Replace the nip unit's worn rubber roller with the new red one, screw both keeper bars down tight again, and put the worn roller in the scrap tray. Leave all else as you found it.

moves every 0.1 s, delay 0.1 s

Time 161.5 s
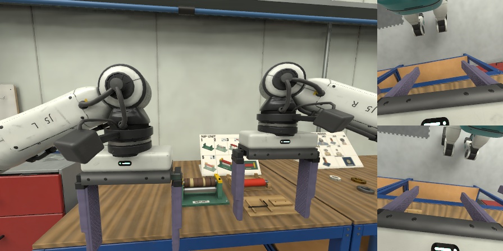C506 R543556312499600501400500496128e603523283 L477561300500600500400500495128e411528287 E498506

hold
B500500496
B500500485
B500500471
L501500500 B500500457
R501500500 B500500445
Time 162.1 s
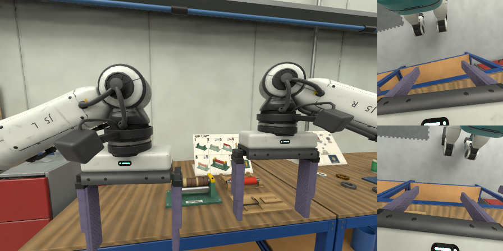C506 R543556312500600501400500496128e603523282 L477561300500600500400500495128e412528287 E498506

L501500500 B500500437
R501500499 B500500432
R501500499 B500500429
B500500430
B500500435
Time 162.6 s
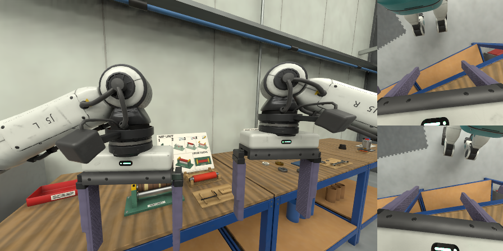C506 R543556312499600501400499496128e604523282 L477561300499600500400499495128e412528287 E498506

L500500500 B500500442
B500500452
B500500464
R499500501 L499500500 B500500478
B501500492
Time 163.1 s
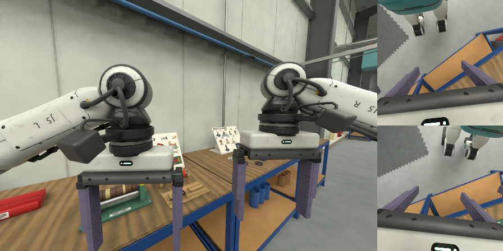C506 R543556312499600501400499496128e603523282 L477561300499600500400499495128e412528287 E498506

R498500500 B507500500
L499500500 B517500501
B529500500
R501501502 B539500500
B548500500
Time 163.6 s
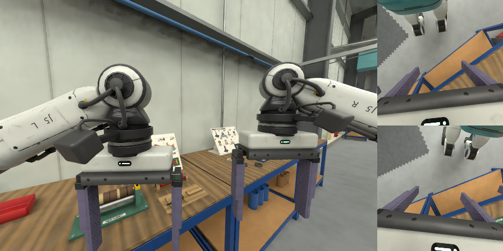C506 R542556312500600502400500496128e603523283 L477561300500600500400500495128e411528287 E498506

B555500500
B560500500
B563500500
B564500500
B563500500
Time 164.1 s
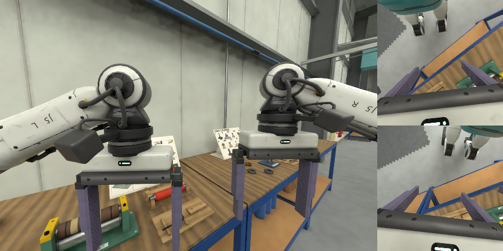C506 R543556312500600501400500496128e603523282 L477561300500600500400500495128e411528287 E498506

B560500500
B555500500
B548500501
B540500501
B530500500
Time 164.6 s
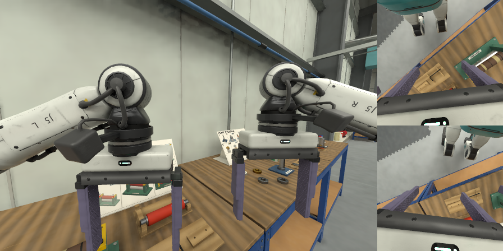C506 R543557312500600501400500496128e603523282 L477561300500600500400500495128e412528286 E498506

B519500500
hold
B501500506
B499500518
B500500532
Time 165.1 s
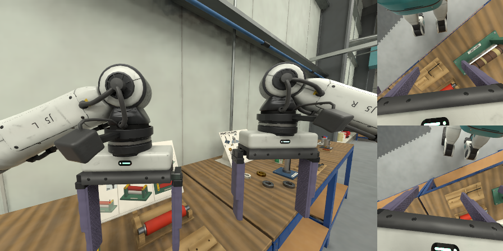C506 R543556312499600501400499496128e603523283 L477561300499600500400499495128e411528287 E498506

R498500501 B500500545
L499500500 B501500555
B501500563
L499500500 B500500569
B500500572
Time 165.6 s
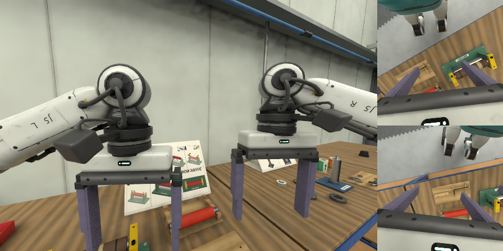C506 R542556312500600501400500496128e603523283 L477561300500600500400500495128e411528287 E498506

B500500572
B500500568
B500500562
B500500554
B500500544
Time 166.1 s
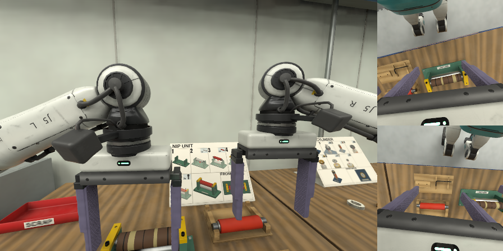C506 R542556312500600501400500496128e603523283 L477561300500600500400500495128e411528287 E498506

B500500532
L501500500 B500500519
R501500500
hold
hold
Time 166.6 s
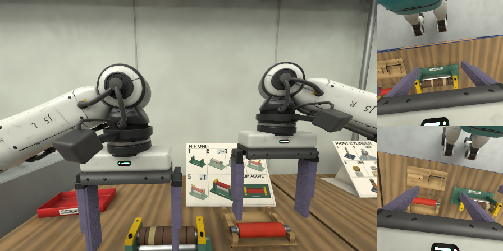C506 R542556312500600501400500496128e603523283 L477561300500600500400500495128e411528287 E498506

hold
hold
E501505
E505526
E512558
E519591
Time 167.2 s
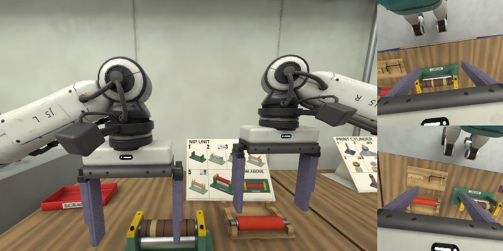C512 R544554311500600501400500498128e604521280 L478559300500600500400500497128e413526288 E499511

E523612
E523615
E520599
E513566
hold
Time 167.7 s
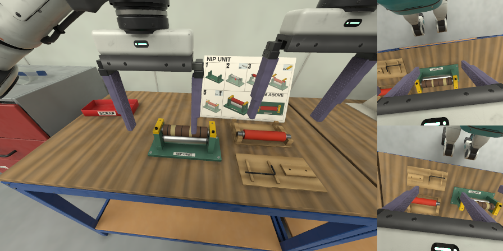C543 R553542306500600501400500509128e609508269 L487547303500600500400500509128e420513299 E505543

hold
hold
hold
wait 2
R499500500500505500500e500494496 L500500501500499500500
R498501501500512500495e499488492 L499501502500498500496e496495497
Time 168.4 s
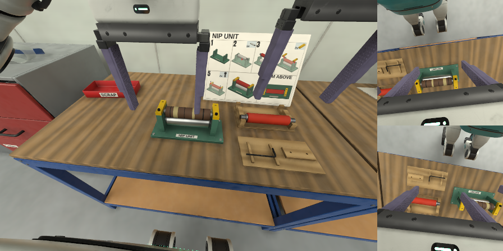C546 R554541306500600501401500511128e610506268 L487546304500600500400500509128e421512300 E506546

R496502503500523500500e497479487 L497501503500495500500e494492495
R494502504500534500489e494475486 L496501504500493500491e493492495
R493502505500544500500e493481491 L495501507500491500500e491491494
R492504506500551500486e492487496 L494501509500488500493e490489491
R491504506500553500500e492489498 L492502510500486500500e489488490
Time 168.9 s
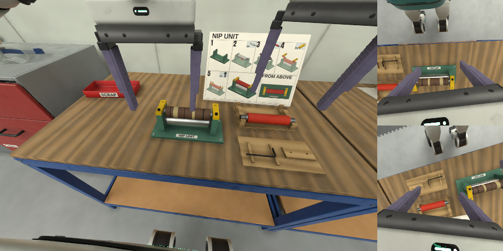C546 R551542309501600501426500567111e606496263 L485546306499600500400499496112e417507296 E506546

R491503506501553500494e492489498 L490502511500484500491e488488489
R491503506501554500500e491488497 L489502513500481500500e489486488
R491504505500554500495e490488497 L489502515501478500490e490489489
R492504505500554501500e490489497 L487503516501476500500e491496493
R492504506501554500494e489489497 L486503517500476500490e491500496
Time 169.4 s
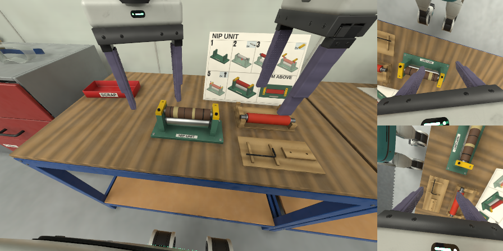C546 R547544312502600500520500598100e601489262 L480548313499600500408499461093e411502291 E506546

R491504507501554500500e487488498 L486503517500475500500e492501497
R490503507500553500494e485487498 L486503517500475500491e493501497
R491503507500553500500e484487497 L487503517501477500500e494501497
R491503506501554500494e484488496 L488503515501479500494e495501498
R492503506501554500500e484488496 L490503513500481500500e497501498
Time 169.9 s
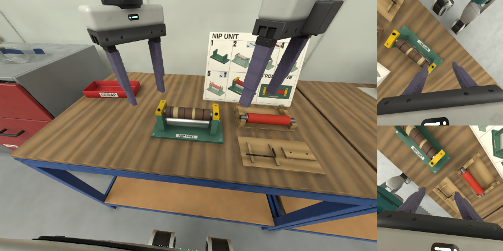C546 R542546316501600498594499533082e592482261 L472549323500600500436500423068e408502290 E506546

R492503506500554500495e485491498 L491503512500484500494
R491504506500554500500e490498504 L494502511500486500500
R491504506500554500494e492500505 L496503509501488500491
R492505507501554500500e492500505 L499504507501491500500
R491504507501554500494e490499504 L502505506500494500487
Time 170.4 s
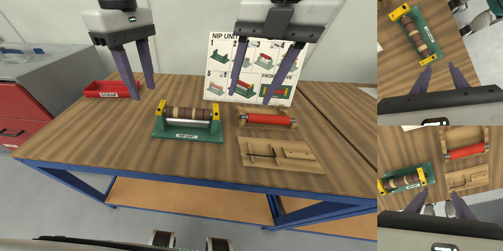C546 R538548319500600498576499435071e585480262 L469551329500600500460500408053e407502290 E506546

R491504506500554500500e492501506 L507507505500496500500
R492504506500553500496e491501506 L511509503500498500488
R492504506500548500500e492501505 L513511502500499500500
R491504505500542500481e490499504 L512512502500500500494
R486508506500531500500e485499505 L509512502
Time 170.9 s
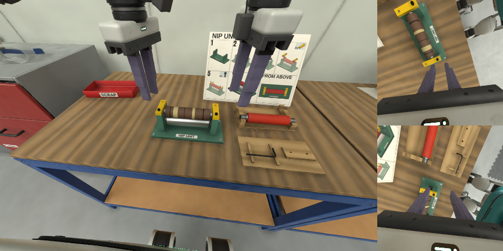C546 R532551321499600500489500401052e580480265 L473556331500600499465499406022e411504292 E506546

R481512508500518500480 L506512501500500500497
R480519508500508500500 L503511500
R483523507500503501495 L501510500
R490521504 L500508500
R497517501 L500505500
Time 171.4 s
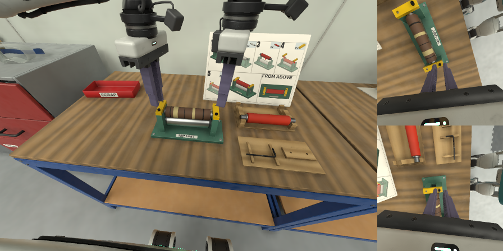C546 R523560325499600499464499407018e572483271 L476562331500600499465499406019e412506294 E506546

R500509500501499500500 L500502500
hold
R500500500
hold
R500501500 L500501500
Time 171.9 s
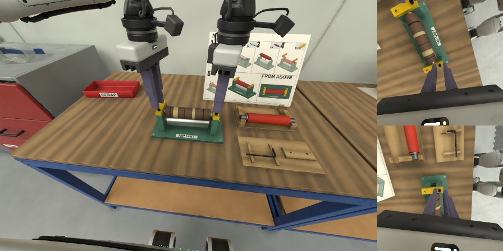C546 R523563325499600500465500406018e573483271 L476563331500600499465499406019e412506294 E506546

R500505500 L500506500
R500510501 L500511500
R500513501 L500513500
R499512501500500500482 L500512500500500500481
R500508500 L500507500
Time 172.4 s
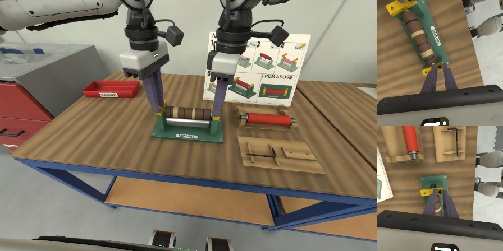C546 R523568326499600500465500406018e572485272 L476568331500600499465499406019e411508295 E506546

R500504500 L500503500
hold
hold
hold
hold
hold
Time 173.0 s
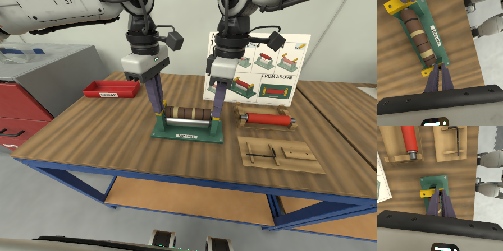C546 R523569326499600500465500406009e572485273 L476569331500600500465500406009e411509295 E506546

R500500500500478500500 L499500500500477500500
R500500500500455500500 L499500500500455500500
R500499500500447500500 L499500500500448500500e502489495
R500499500500447500500 L499500500500447501500
R500499500500448500500 L499500499500446501500
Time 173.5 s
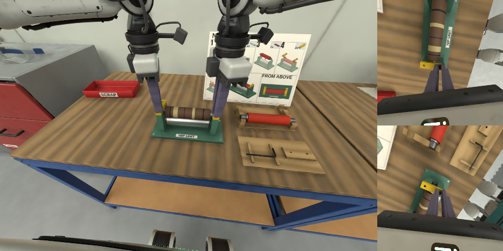C546 R523569326499600499538500407009e577490276 L476569332500600500537500407009e411505293 E506546

R500499500500448500500e508510506 L499499499500446500500
R500499500500447500500 L499499499500447500500
R500499500500447500500 L499499499500447501500e505487495
R500499500500447500500 L499499498500447501500
R500499500500447500500 L500500498500447500500
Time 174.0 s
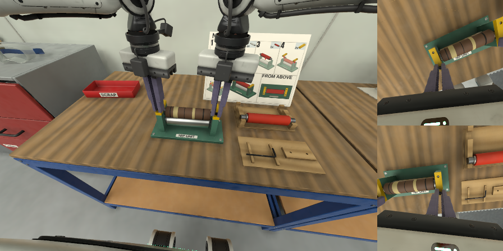C546 R523569327501600499599499483009e581497280 L476569332500600501599500483009e413499290 E506546

R500499500500448500500 L500499498499447500500e506488494
R500499500500448500500 L500499498499447500500
R500500500500447500500e504509504 L500499498499446500500
R500500500500447500500 L500499498500447501500
R500500500500447500500 L500499498500447501500
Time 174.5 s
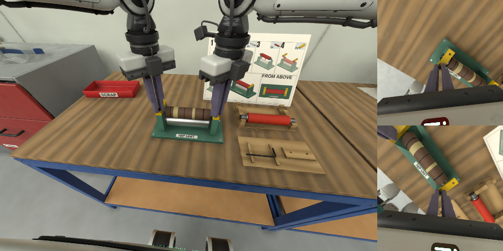C546 R523569327502600500566499575009e584503283 L475569332500600501566499575009e416493287 E506546

R500500500500447500500 L501499498499447500500
R500500500499447500500 L501499499499447500500e510487492
R500499500499451500514 L501499499500450500514
R500499500500468500508 L501500499500467500508
R500500500500490500500 L501500499500490500500
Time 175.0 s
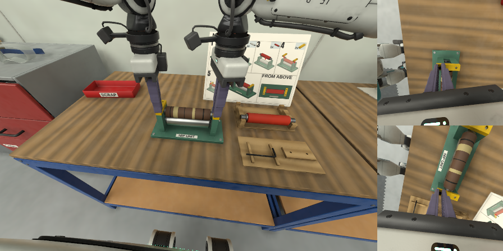C546 R522569327502600500485500599009e585508285 L475569332500600500484500599009e420487284 E506546

R500499500500518500500e499493497 L501500499500518500500
R500500500500542500500 L501500499499542500500
R501500500500551500500 L499500500499552500500
R501500500500553501500 L499500501500553500500
R500500500500553500500e498488494 L500500501500553500500e494510506
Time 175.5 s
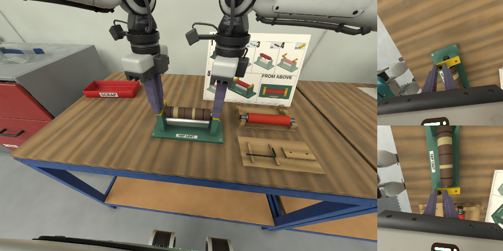C546 R523569327501600500552500585017e584504283 L475569332500600500552500586017e416492287 E506546

R500500499500553500500 L500500501500553500500
R500500500500553500500 L500500501500553499500
R500500500500553500500 L500500500500553500500
R500500500500553500500 L500500500500553500500
R500500500500552500500e494487493 L500500500500552500500e496509504
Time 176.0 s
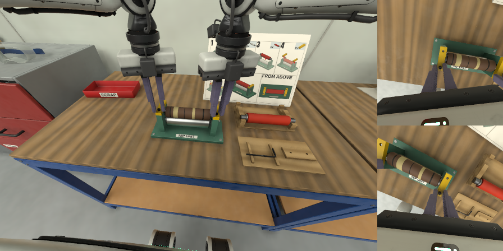C546 R524569327500600499600500500017e582498280 L476569332500600500600500500017e413499290 E506546

R500500500500552500500 L500500500500552500500
R500499500500553500500 L500500499500553500500
R499500500500553500500 L500500500500553500500
R499500500500553500500 L500500500500553500500e497508503
R500500500500553500500 L500500500499553500500
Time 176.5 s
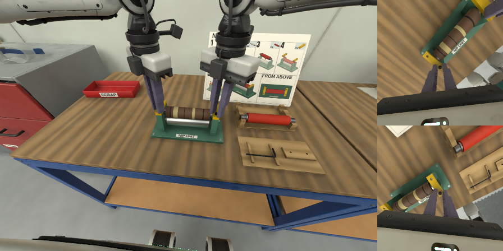C546 R523569326499600499553500415017e579491277 L476569332500600500553500415017e411504293 E506546

R500500500500553500500 L500500500499553500500
R500500500499552500500e487486492 L500501500500552500500
R500500500500549500483 L500501500500549500483
R500499500500533500500 L501500499500533500500
R500500500500514500500 L500500500500514500500
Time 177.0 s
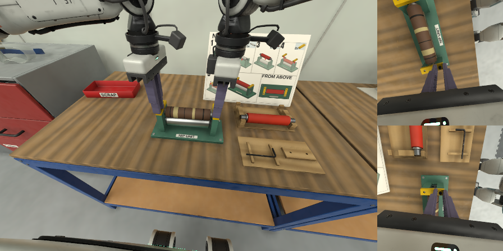C546 R523569326498600500467500405017e573485273 L476569331500600500468500405017e410509295 E506546

R500500500500504500500 L500500500500504500500
hold
hold
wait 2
R500500501500477500500 L500500499500477500500e501493497
R500500500500454500500 L500500499500455500500
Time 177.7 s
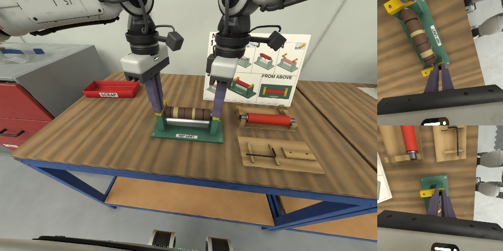C546 R523569326499600500469500405009e574486273 L476569331500600500469500405009e410508294 E506546

R500500500500448500500 L500500499499447500500
R500500500500448500500 L499500499499446500500
R500500500500447500500 L499500499500446500500e503488495
R500500500500447500500 L499500500500447501500
R500500500500447501500 L499500500500447501500
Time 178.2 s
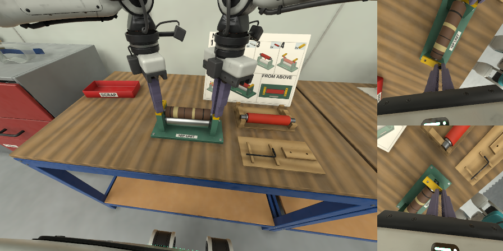C546 R523569326500600499564499423009e579493278 L476569332500600500563500423009e412503292 E506546

R500500500500447501500 L499500499500446500500
R501500500500448500500e506509504 L499500499500447500500e504488494
R501500500500448500500 L499500499500447500500
R500500500500447500500 L500500499500447501500
R500500500500447500500 L500500500499447501500
